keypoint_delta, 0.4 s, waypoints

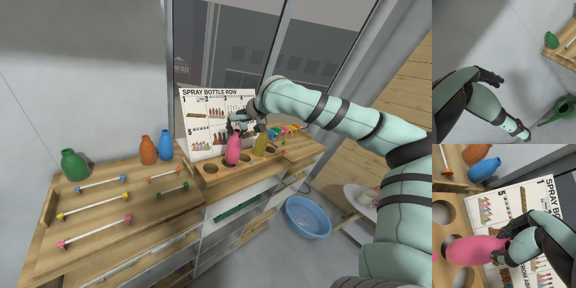R 109 242 449, 19 95 26, -81 0 58, 20, tips 11 23 104, 18 55 105, 3 57 105. L -456 77 -53, 0 100 0, 50 0 -86, 81, tips 13 10 103, 18 -89 104, 3 -90 105. Base. Head -31 19. Camera 413, 8 55 83, 99 -15 0

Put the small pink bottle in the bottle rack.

R495502498488499509513499492t501512497i499493498m501495499 L500500500500500500500501500 B500500500
